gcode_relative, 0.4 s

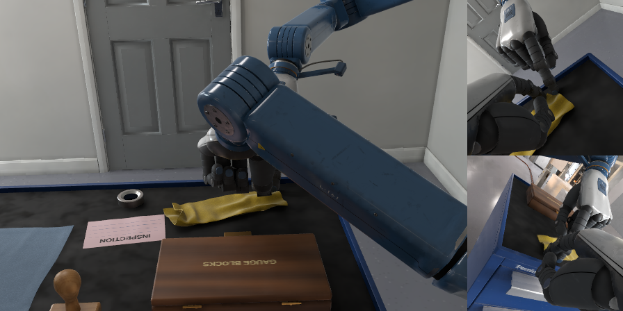R 604 -34 -6, 7 19 -98, 36 91 20, 0, tips 46 111 134, 41 155 172, 7 57 91, -14 53 83, -31 54 77. L 666 146 12, 0 -1 -100, -3 100 -1, 0, tips 47 -111 134, 41 -158 171, 8 -57 90, -14 -54 83, -31 -53 77. Camera 702 853 453, -1 -90 -43, -100 3 -2

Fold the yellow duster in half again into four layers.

T1 G91 G1 X0.0 Y-0.1 Z0.0
T2 G91 G1 X-4.7 Y9.6 Z-0.8
